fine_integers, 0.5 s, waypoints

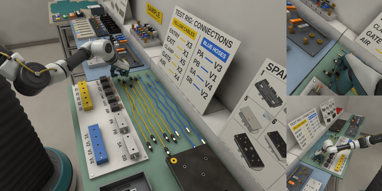R 446 -514 884, 0 18 -98, 78 -62 -11, 8, tips 18 30 106, 18 64 108, 6 43 74, -10 40 66, -22 39 60. Base. Camera -312 -964 1480, 71 29 -64, 38 -92 0
44630,-51351,88392,-26858,-12844,-1174,841,1761,3041,10603,1813,6429,10780,648,4335,7429,-970,4037,6642,-2153,3917,5953,0,0,0

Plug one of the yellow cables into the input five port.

44909,-50614,86024,-25466,-14342,-2309,906,1769,3034,10596,1818,6399,10714,645,4341,7408,-971,4038,6653,-2129,3925,5916,0,0,1
